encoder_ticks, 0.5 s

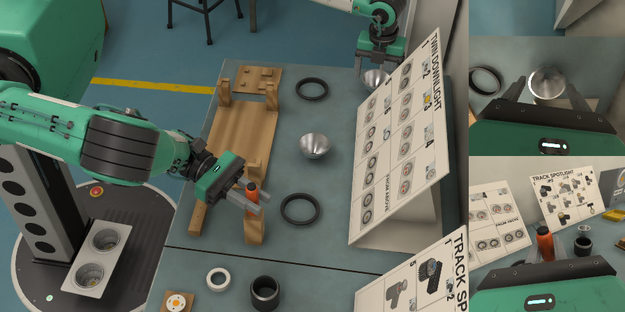R joints 110 26 -146 128 -164 104 -36, 591 -255 934, 90 -40 -16, -40 -91 1, 24. L joints 81 19 -79 41 -101 88 -79, 807 251 852, 0 0 -100, 98 -17 0, 87. Torso joints 573. Base. Camera 738 -957 1868, -18 65 -74, 98 19 -6
3305,2348,387,3502,178,3235,1633,24,2970,2269,1145,2516,895,3054,1150,87,573,0,0,2048

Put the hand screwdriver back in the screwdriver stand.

3305,2348,388,3501,180,3234,1632,66,2970,2269,1145,2516,895,3054,1150,87,573,0,0,2048
